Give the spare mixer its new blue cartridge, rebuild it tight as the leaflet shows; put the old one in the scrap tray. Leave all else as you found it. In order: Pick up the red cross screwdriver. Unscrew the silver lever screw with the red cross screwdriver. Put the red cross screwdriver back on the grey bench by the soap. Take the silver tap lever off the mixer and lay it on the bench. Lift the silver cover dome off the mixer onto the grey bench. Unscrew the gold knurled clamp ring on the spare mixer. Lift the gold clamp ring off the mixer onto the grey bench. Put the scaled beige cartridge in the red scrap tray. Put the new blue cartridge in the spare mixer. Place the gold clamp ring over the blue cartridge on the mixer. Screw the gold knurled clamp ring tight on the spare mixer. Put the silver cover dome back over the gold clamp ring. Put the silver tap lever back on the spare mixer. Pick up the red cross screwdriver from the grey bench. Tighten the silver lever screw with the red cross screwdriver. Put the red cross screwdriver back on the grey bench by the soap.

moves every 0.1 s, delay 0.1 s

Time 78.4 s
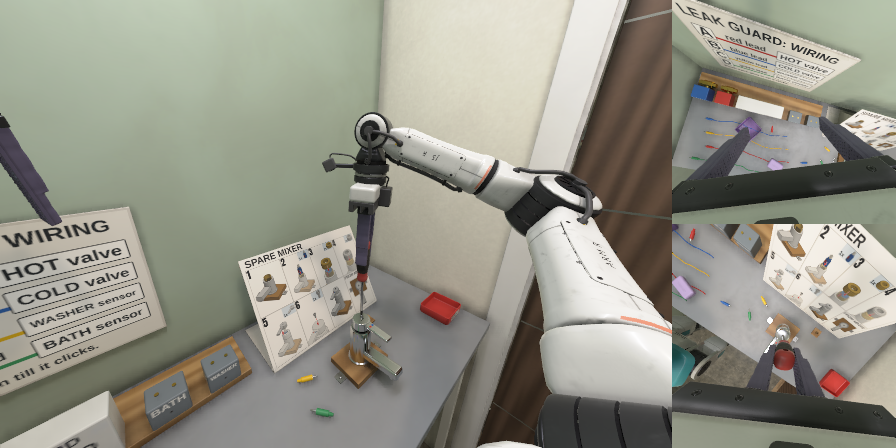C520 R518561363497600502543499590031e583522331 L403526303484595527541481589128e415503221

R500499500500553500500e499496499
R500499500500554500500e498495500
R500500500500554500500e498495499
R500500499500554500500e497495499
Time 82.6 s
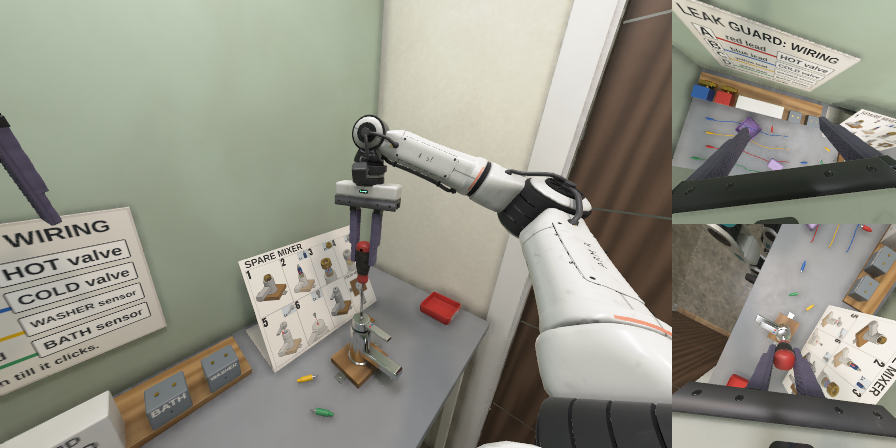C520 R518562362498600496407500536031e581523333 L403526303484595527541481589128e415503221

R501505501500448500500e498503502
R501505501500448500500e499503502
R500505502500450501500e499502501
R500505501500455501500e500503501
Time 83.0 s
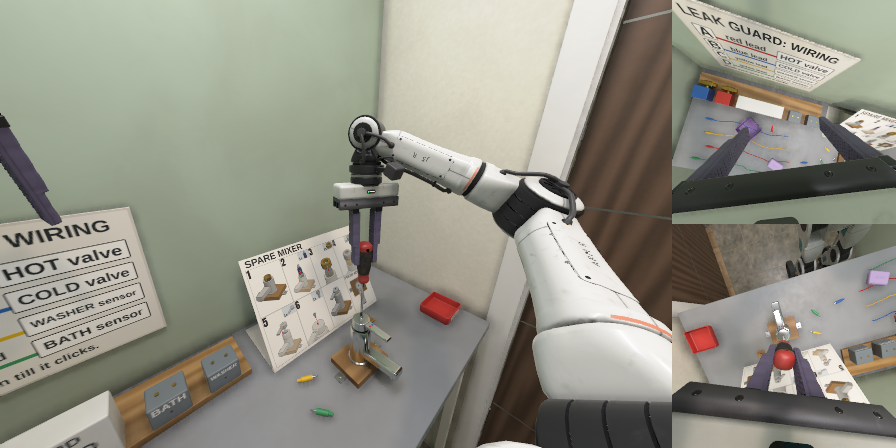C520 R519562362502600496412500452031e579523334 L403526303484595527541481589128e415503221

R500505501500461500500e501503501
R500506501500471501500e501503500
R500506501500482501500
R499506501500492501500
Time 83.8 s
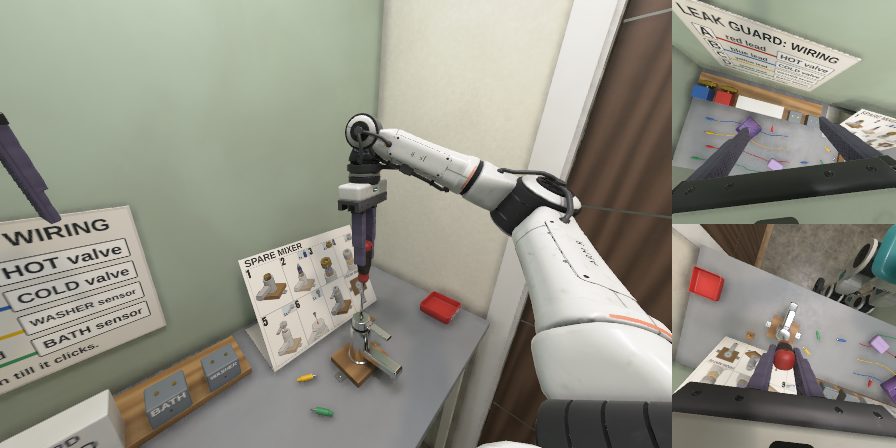C520 R519561362504600497444500417031e578523334 L403525303484595527541481589128e416503222

R499505501
R499503501500501501500
R499501501500505501500
R499499501500510501500
R499498500500521501500
R500497500500532501500
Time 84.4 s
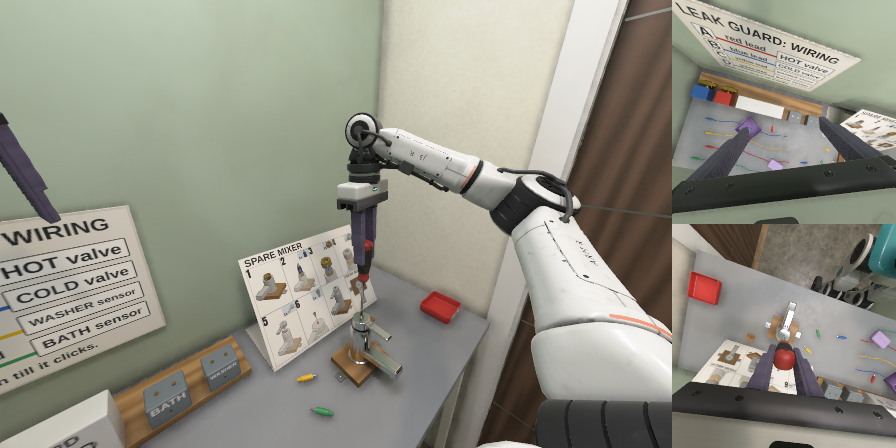C520 R519561362504600496437499422031e578523334 L403525302484595527541481589128e416503221

R499497500501543501500
R499499500500550501500e504497498
R499500500500552500500e505497497
R500499500500553500500e504499498
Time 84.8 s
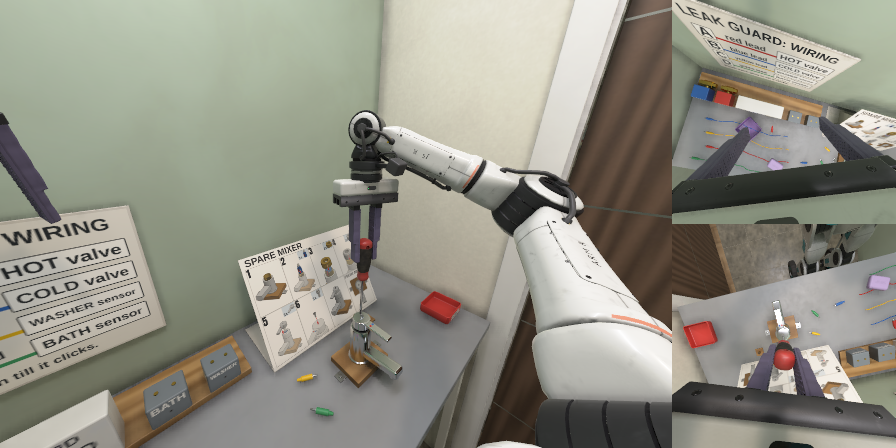C520 R518561362500600496404499473031e579523333 L403526303484595527541481589128e416503221

R500500500500554500500e504500498
R500500501500554500500e504500498
R500500501500554500500e504500498
R500500500500554500500e504500498
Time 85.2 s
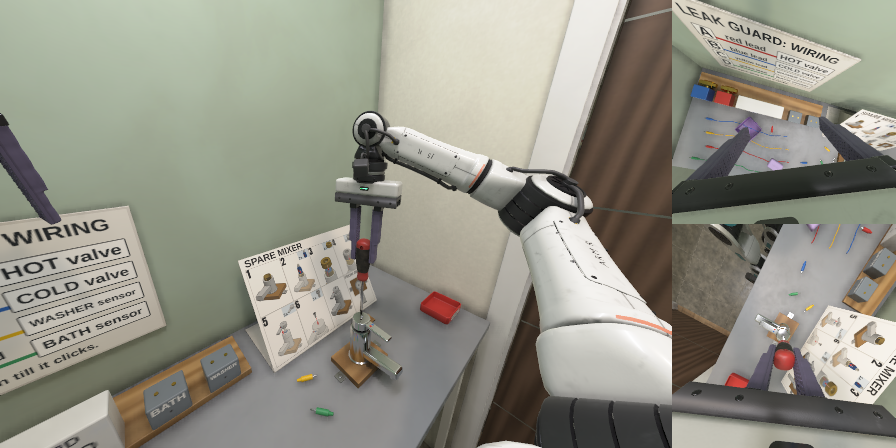C520 R518560362497600497415499553031e581522332 L403526303484595527541481589128e416503221

R499500500500553500500e504499498
R499500501500553501500e503499498
R500500500500554500500e503499498
R500500500500554500500e501498499
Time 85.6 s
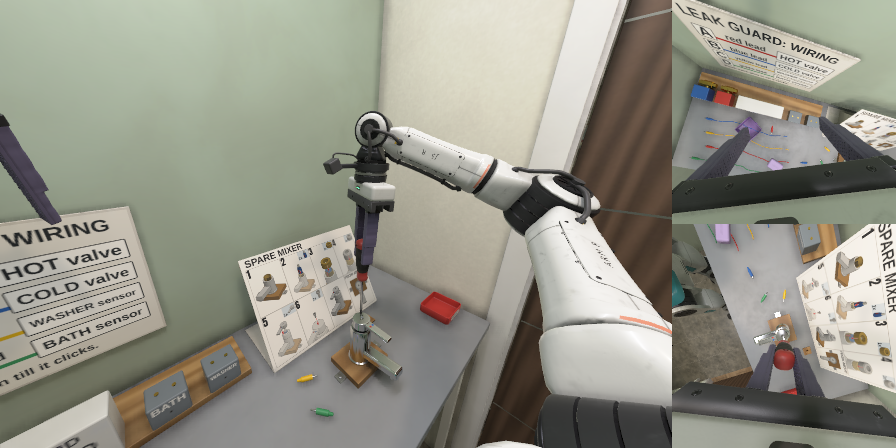C520 R517561363495600500481499598031e583522332 L403526303484595527541481589128e416503221

R500499501500554500500e501497499
R501500501500554500500e500497499
R500500500500554500500e499496499
R500499500500553500500e498495499
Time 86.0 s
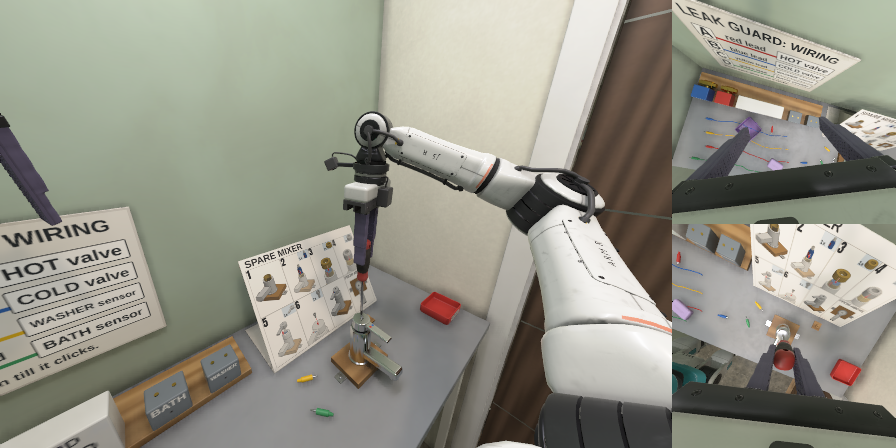C520 R518561363497600504568499573031e583521331 L403526303484595527541481589128e415503221

R501499500500553500500e498495499
R501500500500554500500e498495499
R501500500500554500500e497495499
R501500500500553500500e497495499
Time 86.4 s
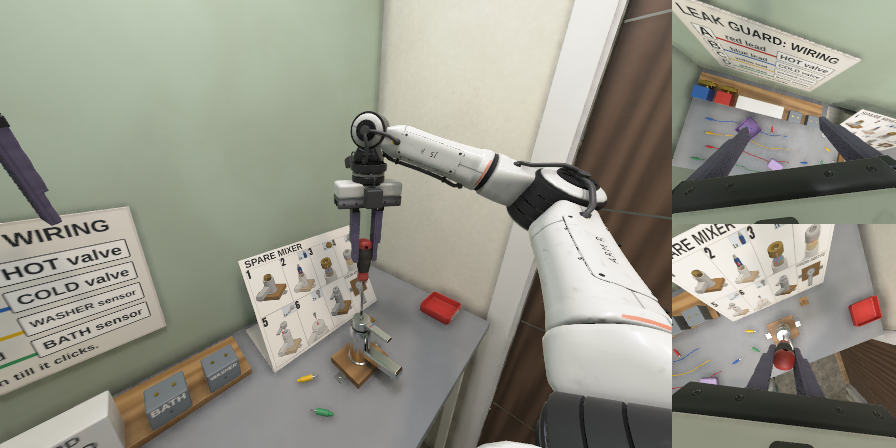C520 R518561363500600504600499510031e582519331 L403526303484595527541481589128e415503221

R500500500500548500500e497495499
R500499500500541500500e497495500
R500499499500529500500e498496500
R500500499500518500500
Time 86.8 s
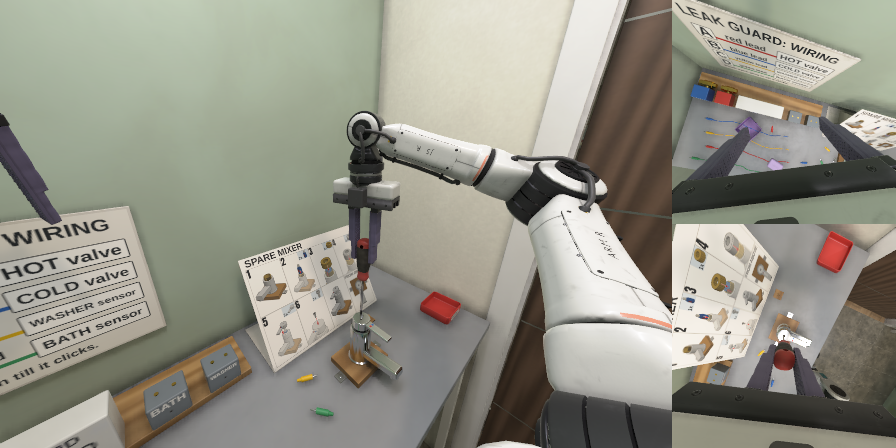C520 R519561363503600503580499441031e581517330 L403526303484595527541482589128e416503221

R500500500500508500500
R500500500500502500500
R500500500
hold
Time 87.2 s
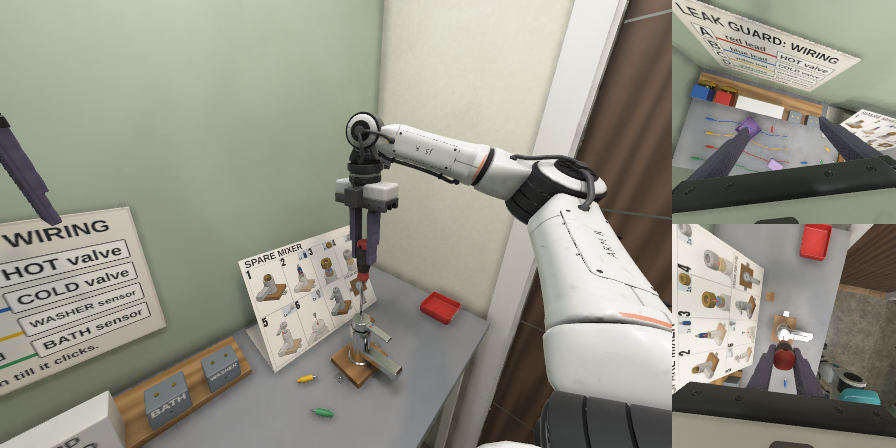C520 R519561363504600503569499428031e581517330 L403526303484595527541481589128e415503221

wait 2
R500501499
R501503499
R501504500500499500500
R500504500499496500500
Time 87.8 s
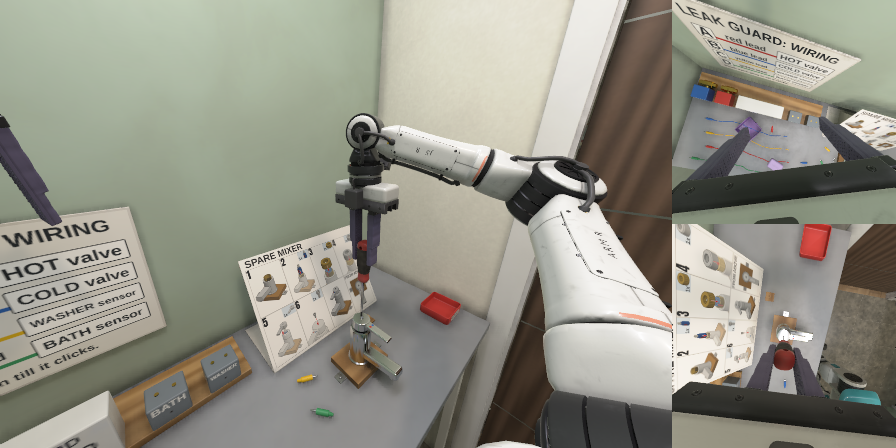C520 R519562363504600503570499428031e581517330 L403526303484595527541481589128e415503221

R499505500499492501500
R500506500499485501500
R500506500499478501500
R499506500499473500500
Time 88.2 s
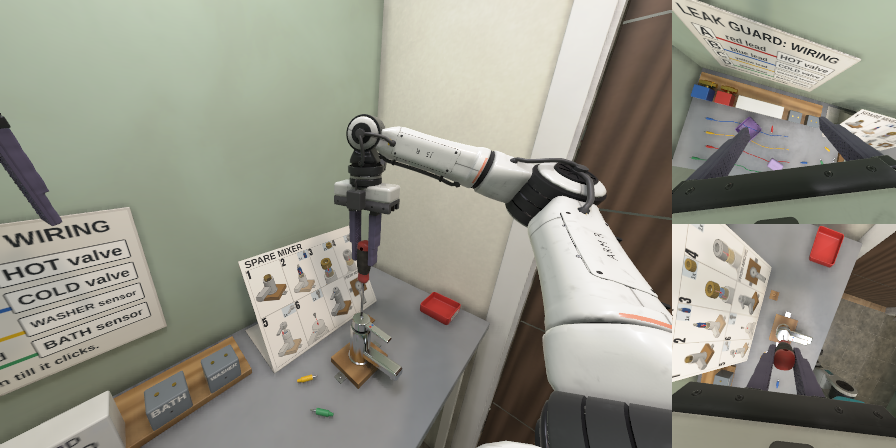C520 R519562363503600504581499442031e581518331 L403526303484595527541481589128e415503221

R499506500499472500500
R500506501499477501500
R500506501499484501500
R500506501499492500500
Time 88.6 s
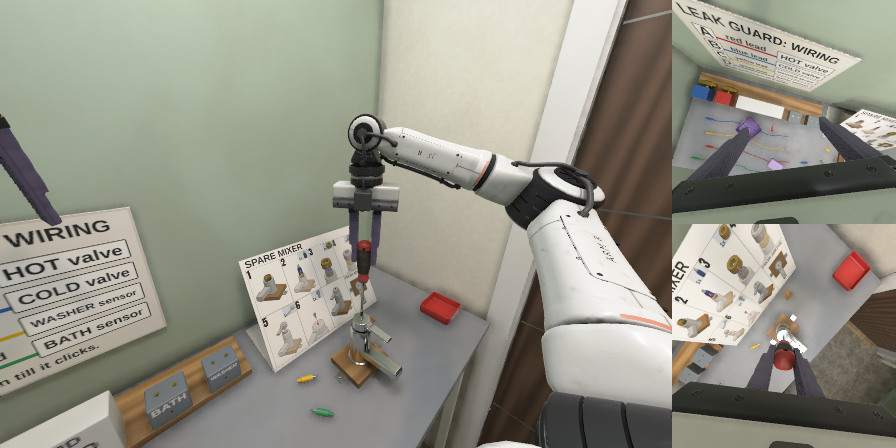C520 R519562363502600505597499475031e582519331 L403526303484595527541481589128e415503221

hold
hold
hold
R500506500499489500500e503501499
R500506500499478500500e503502499
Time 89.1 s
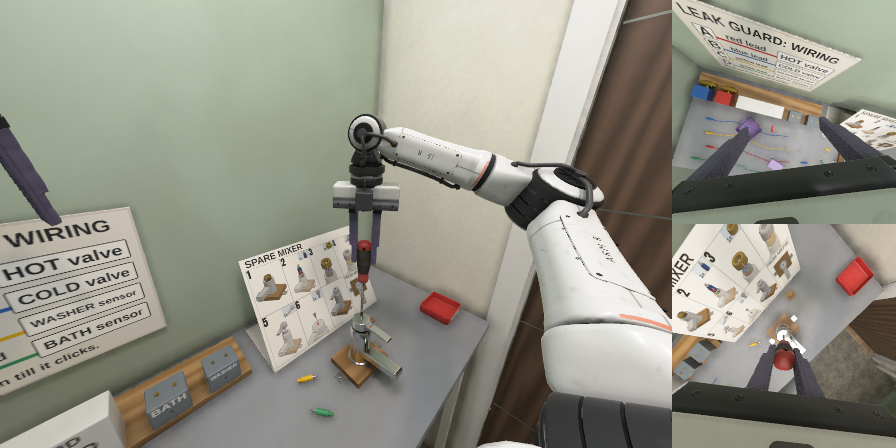C520 R518562363502600505598499481031e582519331 L403526303484595527541481589128e415503221

R500506500499475500500e503504500
R500506501499477500500e503505500
R501506501499486500500
R501506500499495500500
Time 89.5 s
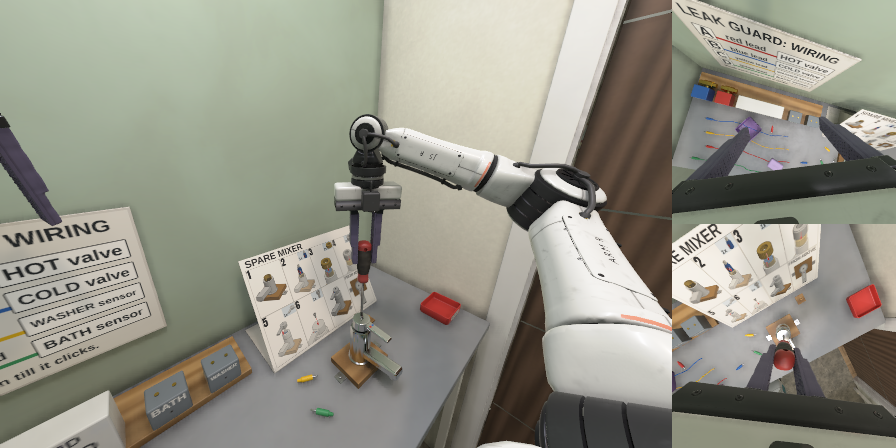C520 R518562363501600505599499513031e582520331 L403526303484595527541481589128e415503221

hold
hold
R500505501499489500500
R500505501499478500500
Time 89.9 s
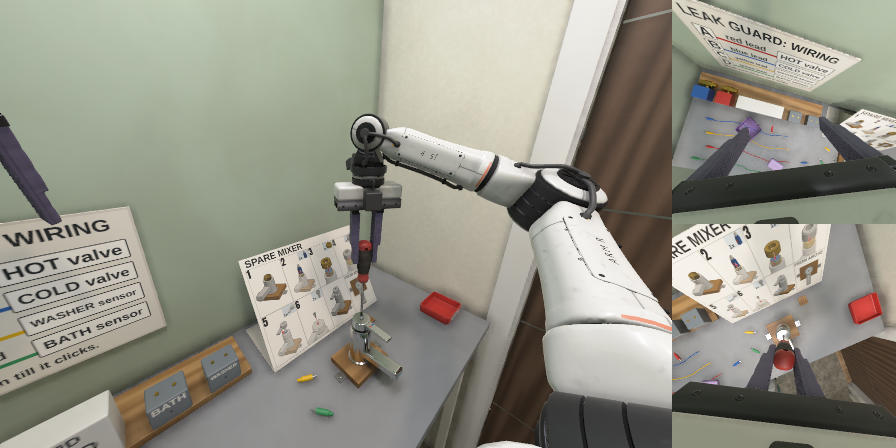C520 R518562363500600505598499519031e583520331 L403526303484595527541481589128e416503221

R500505500499474500500
R500505500499473500500
R500506500500478499500
hold
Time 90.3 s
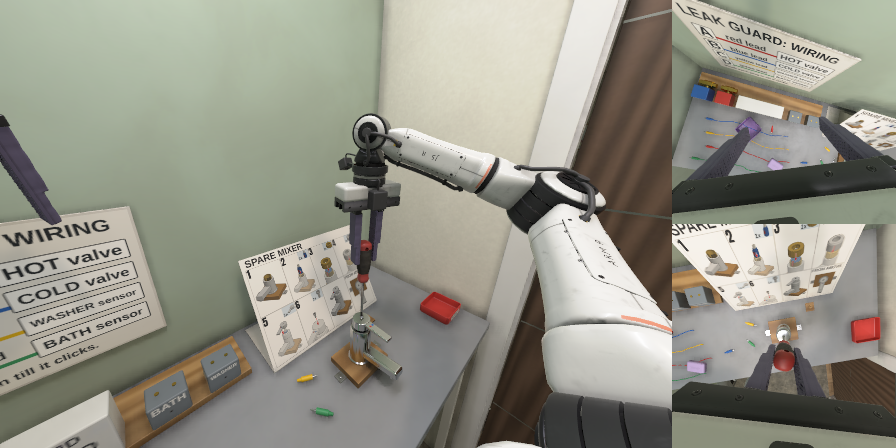C520 R518562363498600504589500545032e583521331 L403526303484595527541481589128e416503221

hold
R501506500499494499500
hold
R501506500499495499500
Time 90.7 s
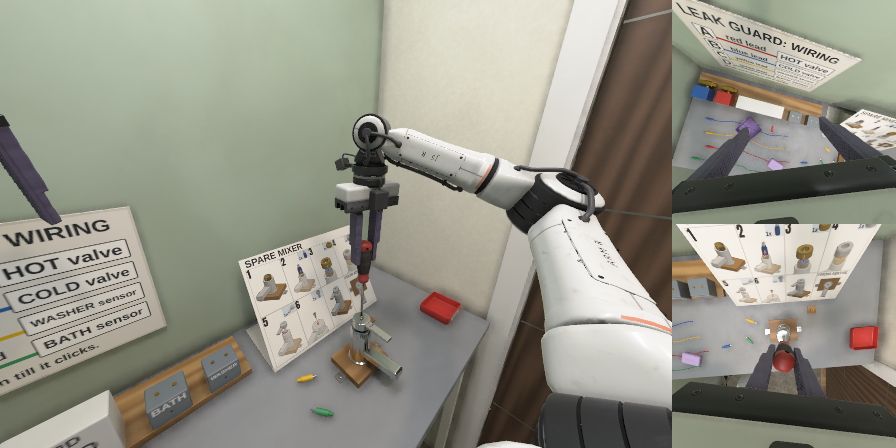C520 R518562364498600504587499550033e583521331 L403526303484595527541481589128e416503221

R501506500499500499500
R501506499500506499500
R501506500499511499500
R501506500499512500500
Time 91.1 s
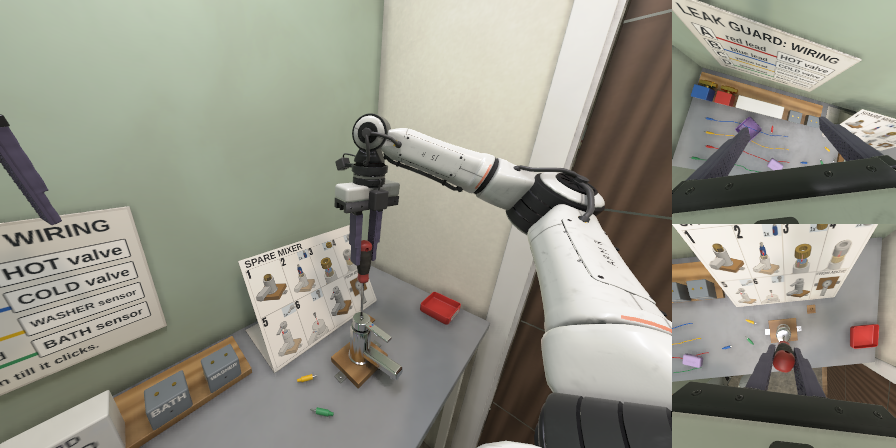C520 R518562363499600505590499544033e583521331 L403526303484595527541481589128e416503221

R501506500499508500500
Re501498499
hold
hold
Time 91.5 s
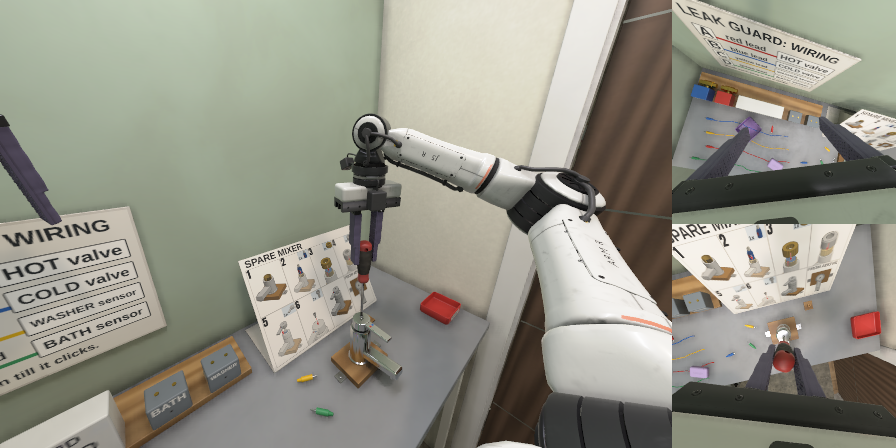C520 R518562363499600505594499535033e583521331 L403526303484595527541481589128e415503221

R501506500499495499500
R501506500499491499500
R501506500499489499500
R501506500499490499500
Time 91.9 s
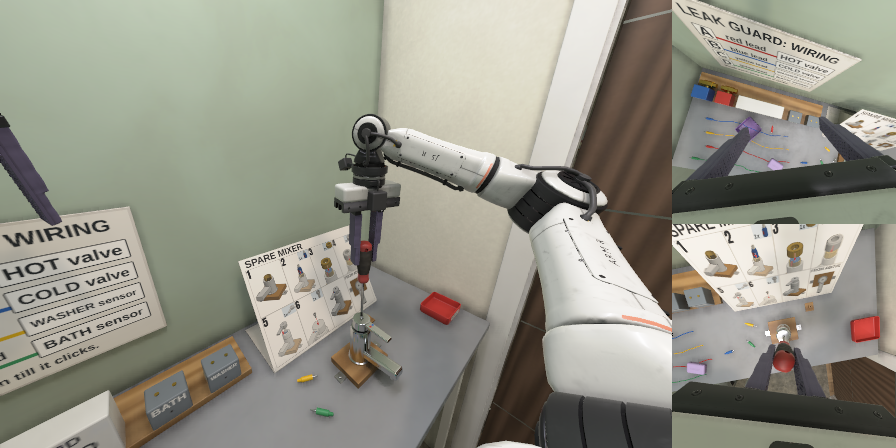C520 R518562363499600505590499544033e583521331 L403526303484595527541481589128e415503221

R501506500499494499500
hold
hold
R502503500
R502500500
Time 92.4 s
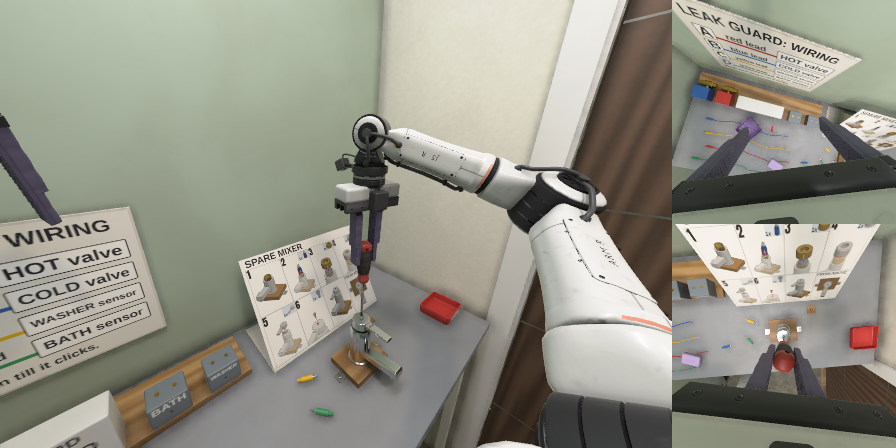C520 R518562363498600505587499549033e583521331 L403526303484595527541481589128e415503221

R501494500499497499500
R499488498499494499500
R495484493500484499500
R489481486500472499500
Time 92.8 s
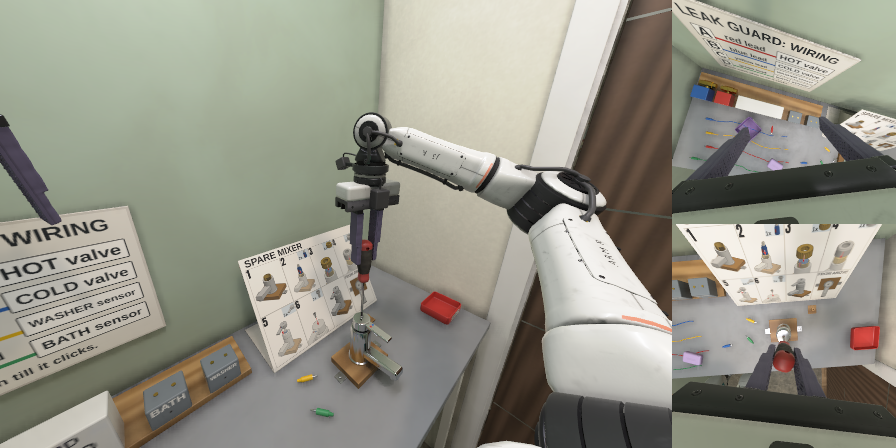C520 R518561363498600503586500550033e583521330 L403526302484595527541482589128e416503220

R483486481500460499500
R481503481499455498500e491495502
R479510481498454498500e489495502
R478510477498456497500e486495503
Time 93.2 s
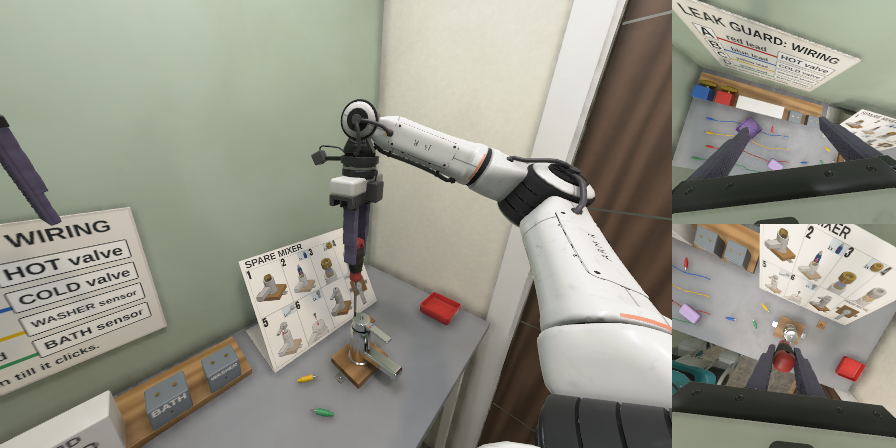C520 R511558356499600503547498588033e578518332 L403526302484595527541481589128e415503221

R474511472499464496500e480492504
R471514469499472495500e473489504
R467515468500480494500
R465516467501486493500
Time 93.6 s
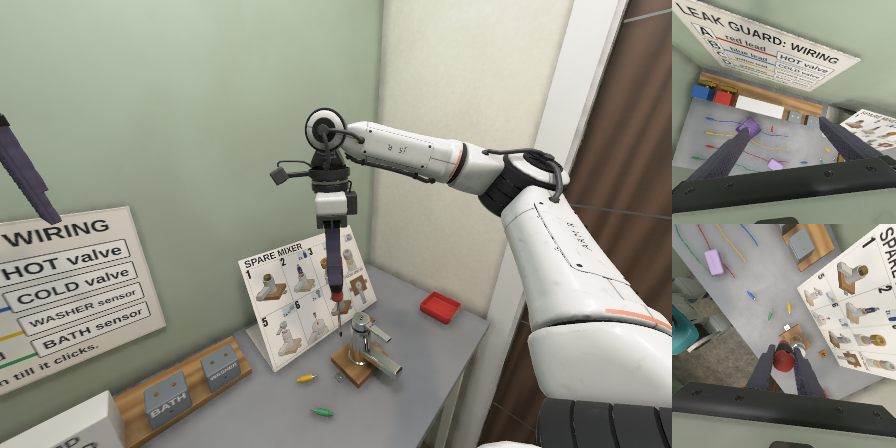C520 R500563344505600501491499600033e569513333 L403526303484595527541481589128e416503221

R466516465501488492500
R466516465501488493500
R466516466502487493500e450488493
R466515466502487493500e447489488
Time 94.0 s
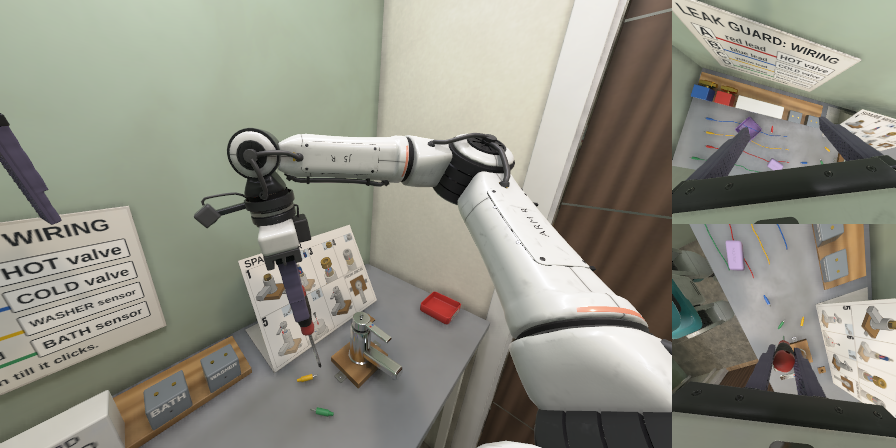C520 R483571327518598507468499595033e542506332 L403526302484595527541482589128e416503221

R464515466503488493500e444494485
R463516467503488494500e443499481
R464517468504488494500
R467517468504487494500
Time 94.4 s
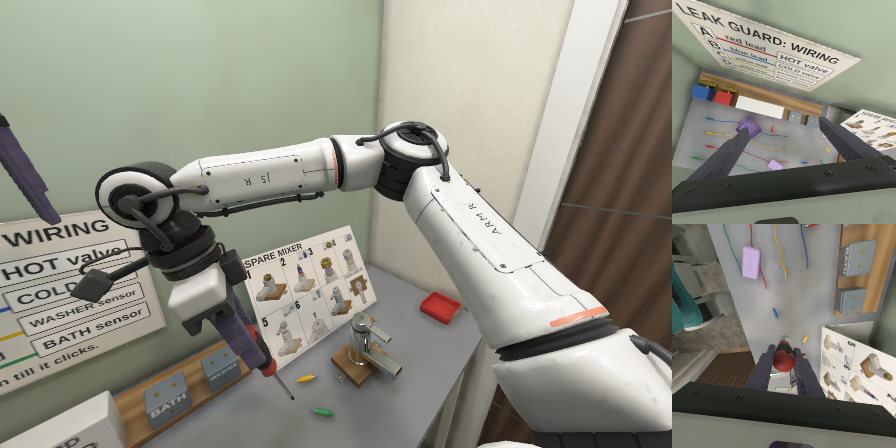C520 R469577313526596514453500588033e523505326 L403526303484595527541482589128e416503221

R468516469504488495500
R470516472504489495500
R476520478503491496500
R483524484502494498500
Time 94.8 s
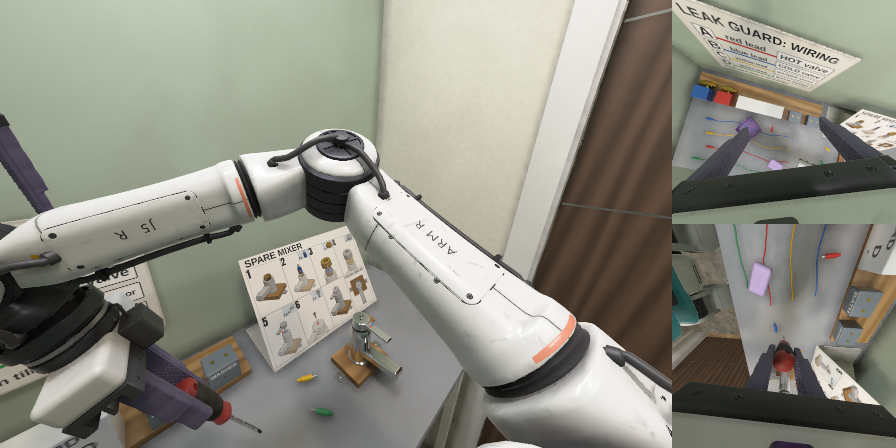C520 R453586298532591527436500577033e497511311 L403526303484595527541482589128e416503221

R490528491501497500500
R494531496
R493531494499500502500e491513497
R489530490498500503500e490513496
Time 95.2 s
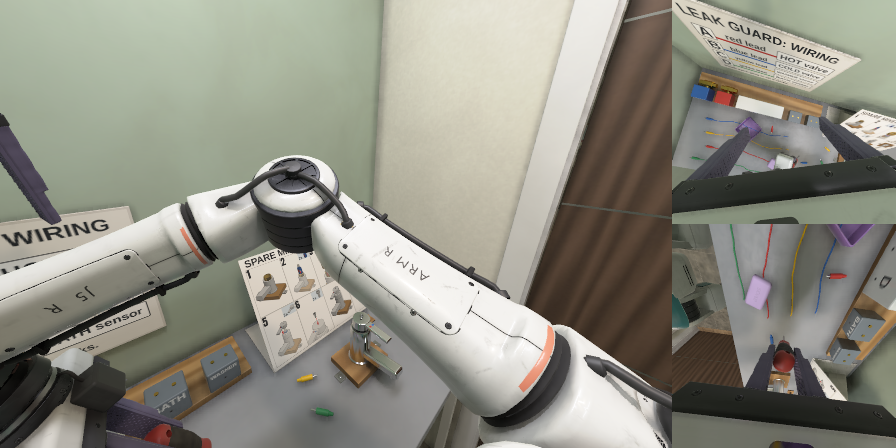C520 R449597294532590529433500574033e492516309 L403526303484595527541482589128e416503221

R484528485497500504500e488516495
R480529482496500505500e488518493
R479534483494499506500e490520495
R480531484495500506500
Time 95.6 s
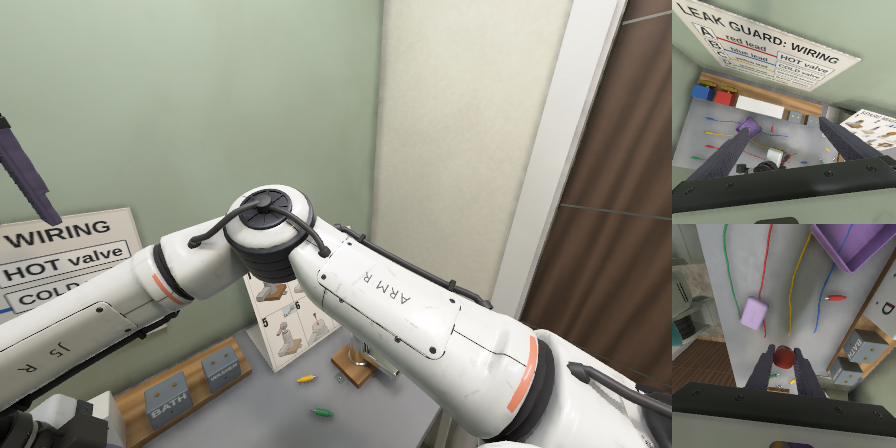C519 R443610288528592526433499574033e486523305 L403526303484595527541481589128e415503221

R481532483495500506500
R484534485496499505500
R487535489496500504500
R490533492497500504500
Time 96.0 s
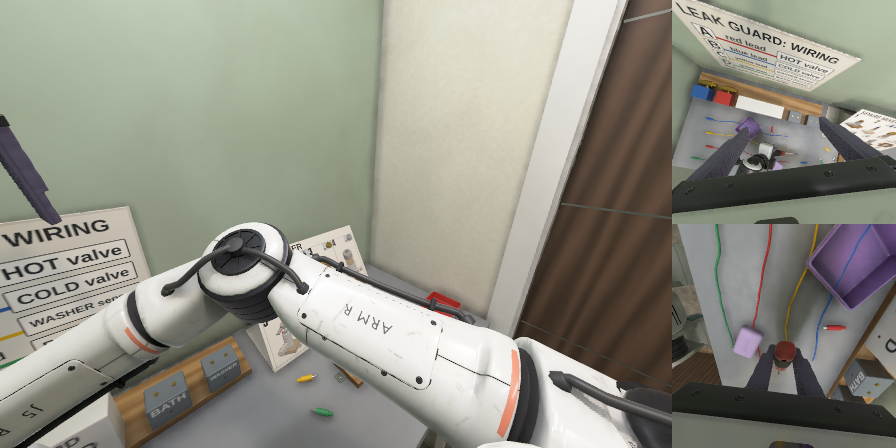C520 R434625281523595521433500574032e480535300 L403526303484595527541481589128e416503221

R493527494
R495521495498500503500
R496515496e501514505
R497509498e503511508
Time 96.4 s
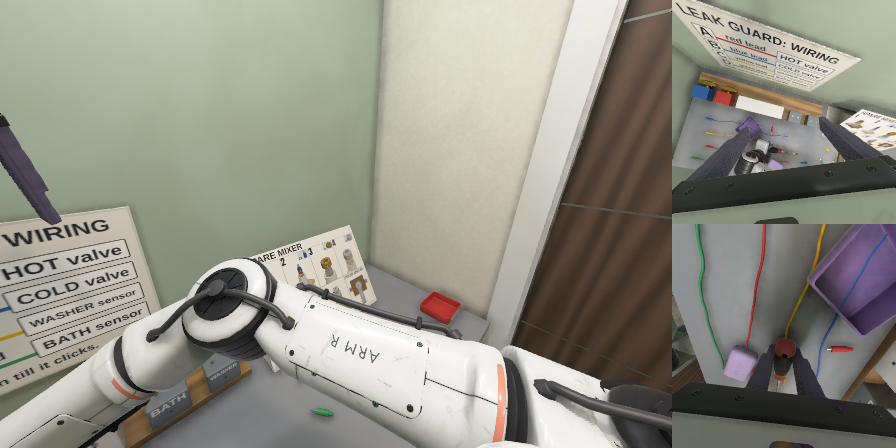C520 R432636278522595521433499574032e478542297 L403526303484595527541481589128e415503221

Re503506508
hold
hold
hold
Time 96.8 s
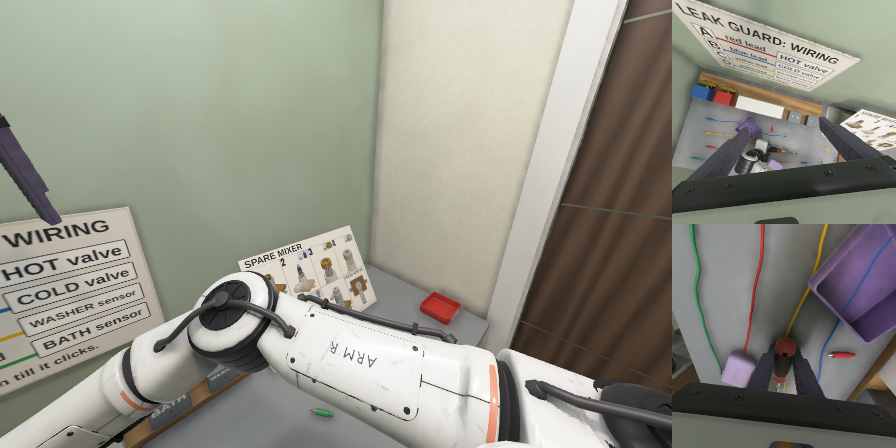C520 R432637278521596520433499574031e478544298 L403526303484595527541481589128e415503221

R499501499498500502531
hold
hold
hold
hold
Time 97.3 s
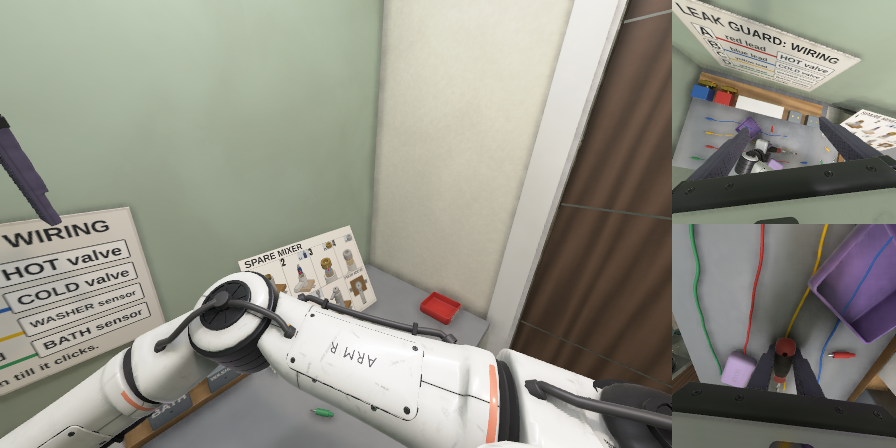C520 R431637278521596520433499574049e479544298 L403526303484595527541481589128e415503221

hold
hold
R501497498
R501493499
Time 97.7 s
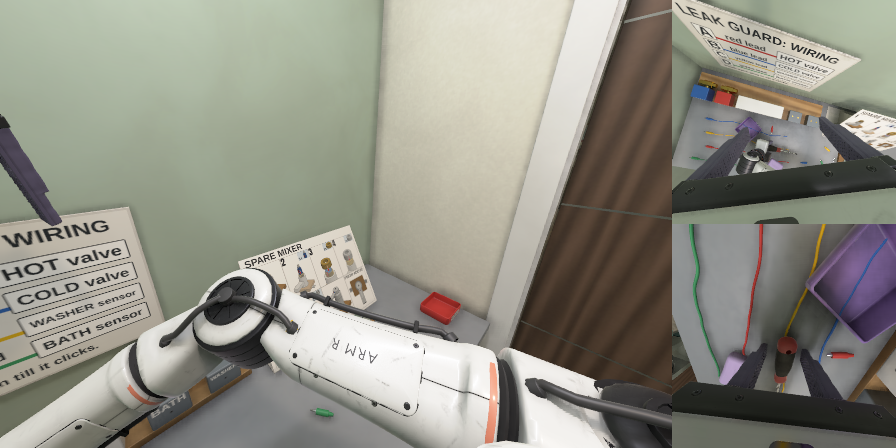C520 R431637278520596519433499574062e479544299 L403526303484595527541481589128e415503221

R500485502
R502480503500501500500
R508478507499504500500
R514478513499507501500
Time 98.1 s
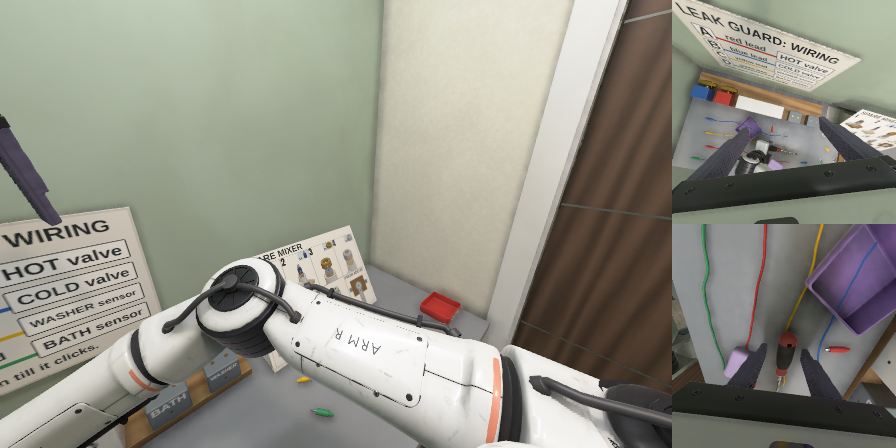C520 R432632278520596519433499574062e480541301 L403526303484595527541481589128e415503221

R522480521499512502500
R528484527498516502500
R533486532498517502500
R536486534498518502500
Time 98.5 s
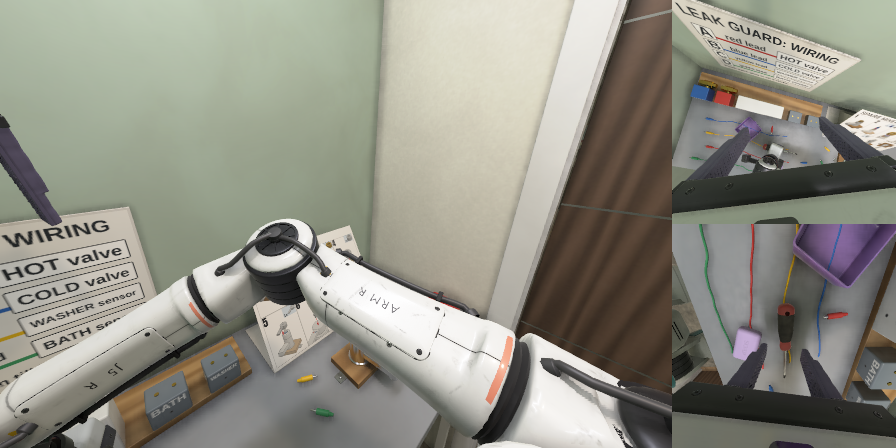C520 R443622289519597512450499587062e494531318 L403526303484595527541481589128e415503221

R537486535499519502500e544484533
R538488535499519502500e546485529
R538488534499519502500e549488526
R539488533499519502500
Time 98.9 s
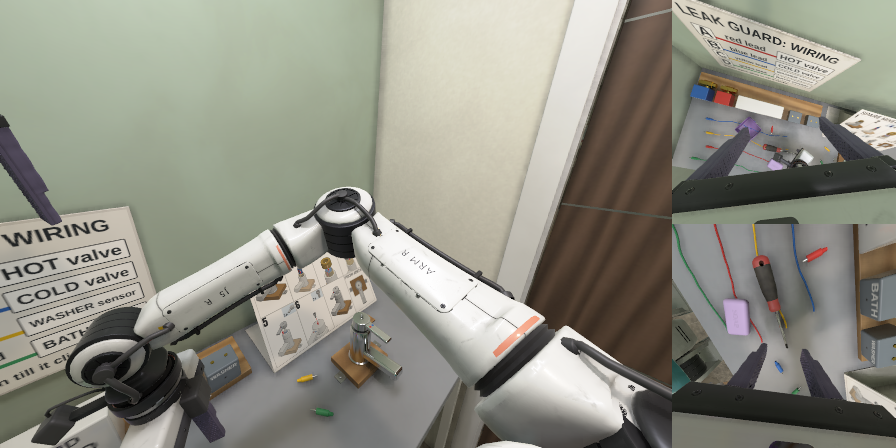C520 R457617302517598506473499596062e509526329 L403526303484595527541481589128e415503221

R538487534499518502500
R537486535500518502500
R536486535501519502500
R535486535501519502500
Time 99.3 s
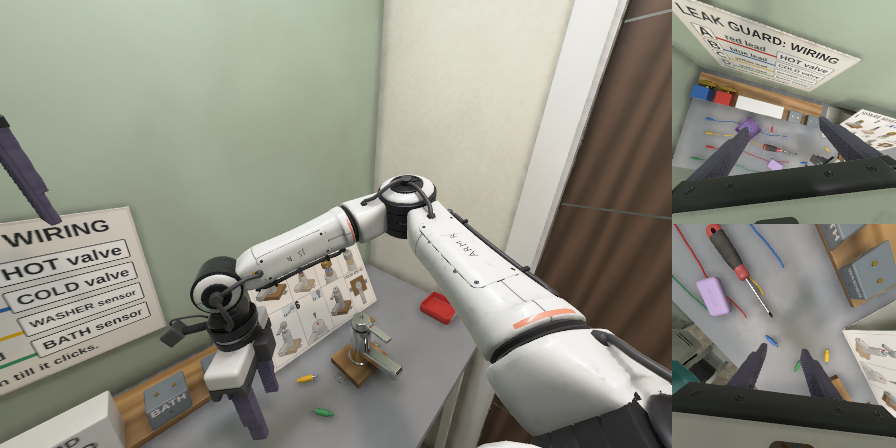C520 R474611318513599500502500600062e534523338 L403526303484595527541481589128e415503221

R536486535500518503500e552500501
R536486534501518503500
R536486534501518502500
R536486535501518502500
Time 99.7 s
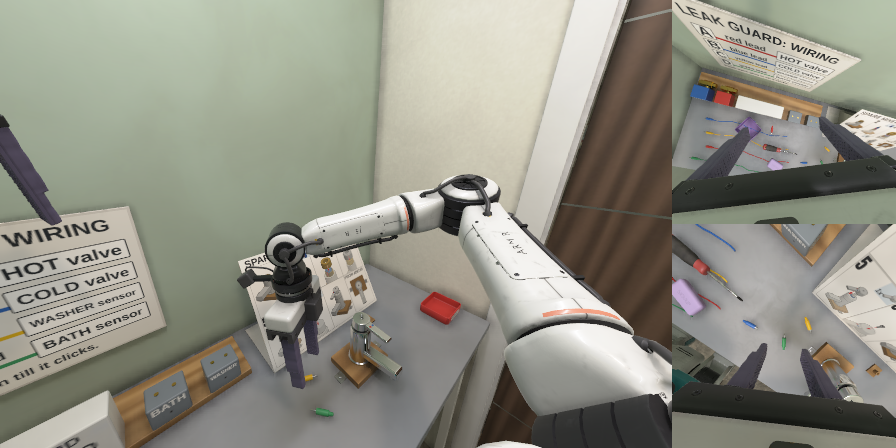C520 R492604335507600497534500594062e564524339 L403526303484595527541481589128e415503221

R535487536502519502500
R535489537502519502500
R534494537502518501500e529510491
R531499535503516501500
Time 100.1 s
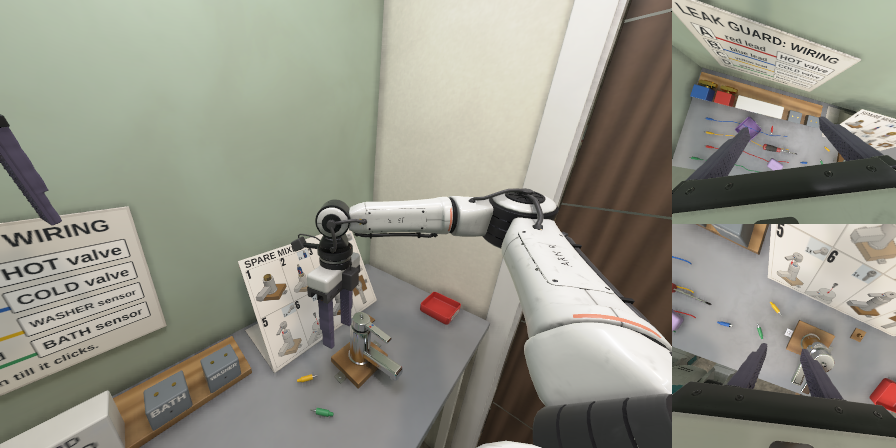C520 R507598352502600498559501580062e581530335 L403526303484595527541481589128e415503221

R525506527503513501500
R519512519502510501500
R511516511501505500500
R505517504
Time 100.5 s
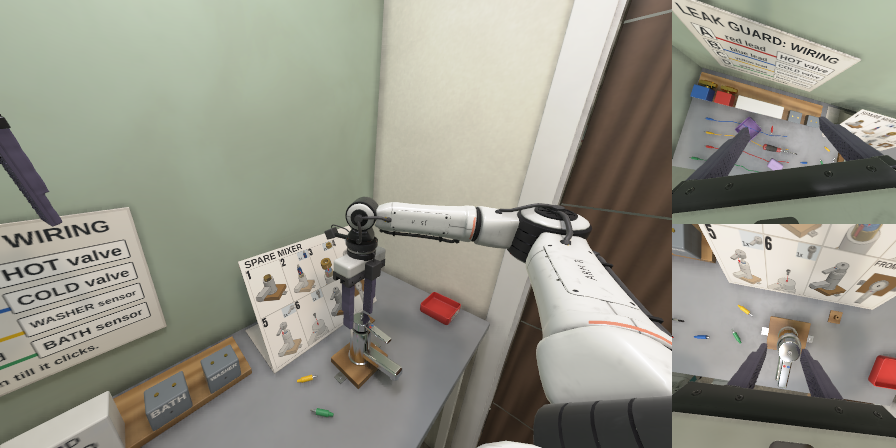C520 R517602362499600500573500568062e587535332 L403526303484595527541481589128e415503221

R502513501
R500507500
R500503500500501500500
hold
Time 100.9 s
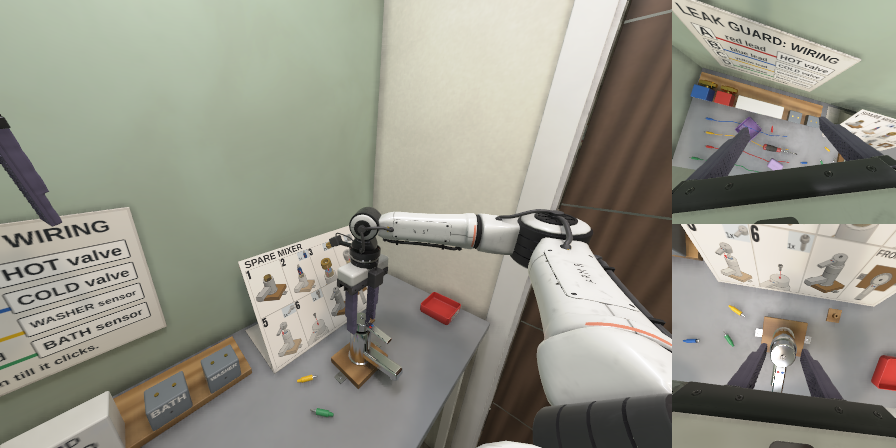C520 R518607363500600500573500568062e587536333 L403526303484595527541481589128e415503221

hold
R500500500500500500471
hold
hold
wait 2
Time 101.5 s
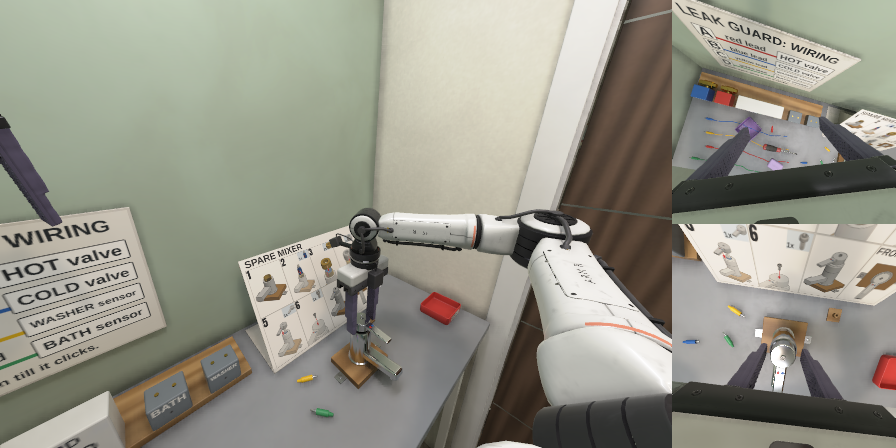C520 R518607363500600500574500567061e587536333 L403526303484595527541481589128e415503221

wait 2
R500500500
R500500499
R500499498
R500497498
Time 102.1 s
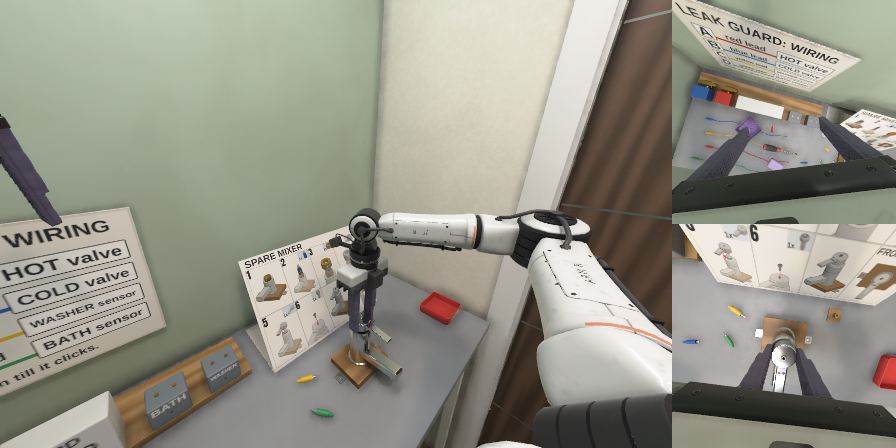C520 R518607363500600501574500567043e587536332 L403526303484595527541481589128e415503221

R500495498
R500494499
R500494499
R500493499
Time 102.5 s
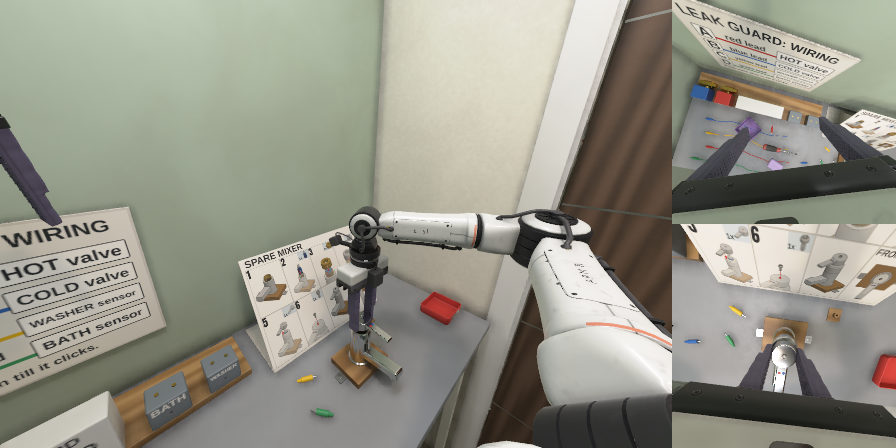C520 R518606362500600500574500567043e587536332 L403526302484595527541482589128e415503221

hold
hold
hold
R499497500
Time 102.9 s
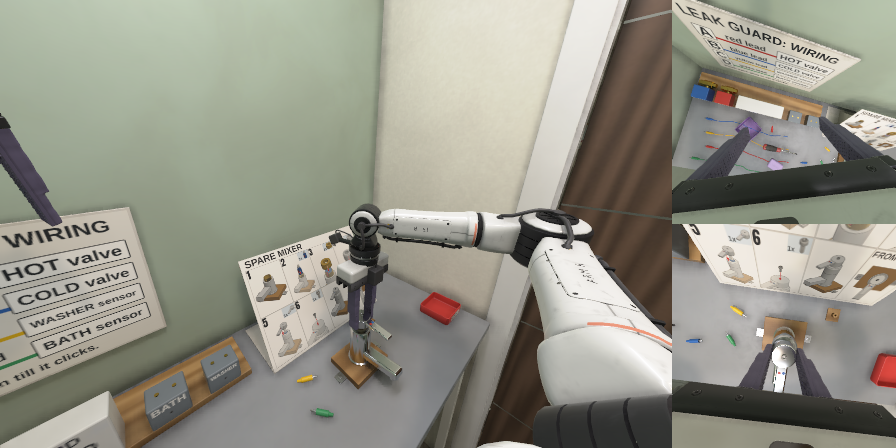C520 R518605363500600501574500568043e587536332 L403526303484595527541481589128e415503221

R499494500
R500489500
R503485500
R510486503
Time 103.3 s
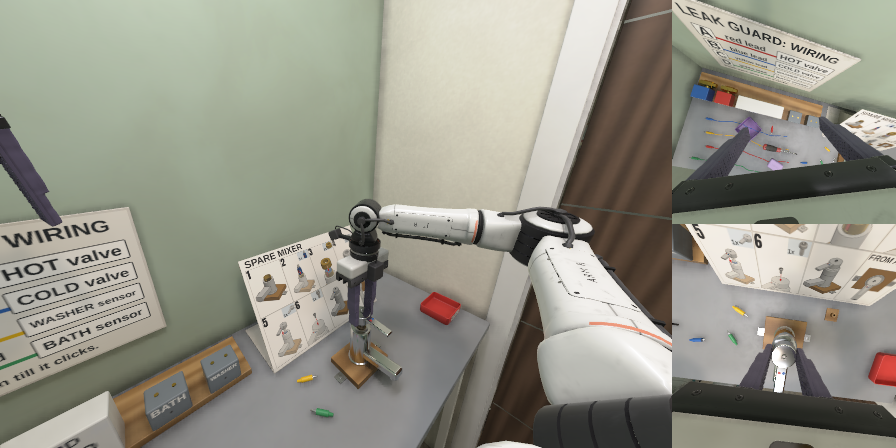C520 R518601363500600500574500568043e587536332 L403526303484595527541481589128e415503221

R518489505
R529494508
R538500510
R543504511
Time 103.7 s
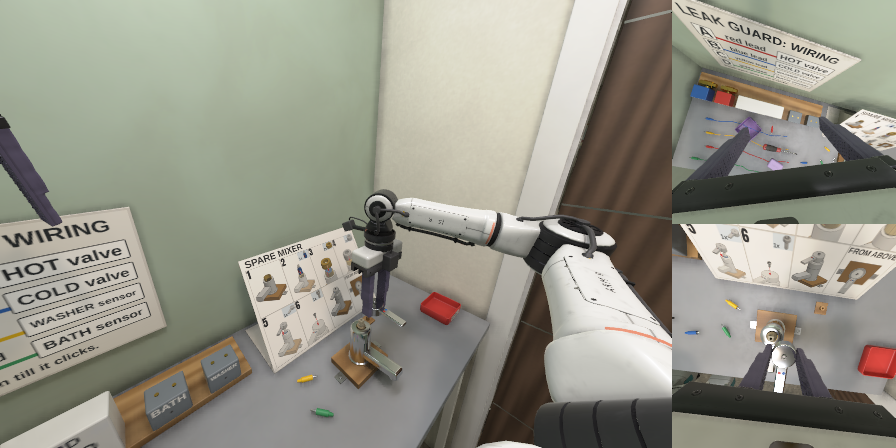C520 R531598366499600500574500568043e595541328 L403526303484595527541481589128e415503221

R542507511
R536515509
R529524507
R520533505
